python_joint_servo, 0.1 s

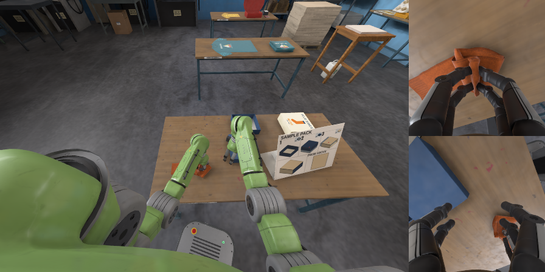R joints -22 5 56 42 134 128 -9, 533 -13 150, 0 0 -100, -96 26 0, 90, tips 18 -53 147, 18 53 147, -18 53 147, -18 -53 147. L joints -7 -19 52 64 41 -120 129, 452 155 54, 0 0 -100, -14 -99 0, 0, tips 19 5 147, 18 -11 147, -18 -11 147, -18 6 148. Torso joints 820. Base. Camera 105 23 840, 58 18 -79, 30 -96 0
right.servo_j([-0.387, 0.095, 0.975, 0.725, 2.338, 2.243, -0.148])
right.gripper.move(0.090)
right.move_thumb(0.018, -0.053, 0.147)
right.move_index(0.018, 0.053, 0.147)
right.move_middle(-0.018, 0.053, 0.147)
right.move_ring(-0.018, -0.053, 0.147)
left.servo_j([-0.117, -0.338, 0.910, 1.119, 0.707, -2.087, 2.259])
left.gripper.move(0.000)
left.move_thumb(0.019, 0.005, 0.147)
left.move_index(0.018, -0.011, 0.147)
left.move_middle(-0.018, -0.011, 0.147)
left.move_ring(-0.018, 0.006, 0.148)
torso.move(0.820)
base.move(0.000, 0.000, 0.000)

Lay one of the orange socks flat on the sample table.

left.servo_j([-0.132, -0.331, 0.890, 1.113, 0.692, -2.060, 2.242])
left.move_thumb(0.018, -0.022, 0.130)
left.move_index(0.018, 0.029, 0.122)
left.move_middle(-0.018, 0.027, 0.122)
left.move_ring(-0.018, -0.034, 0.120)
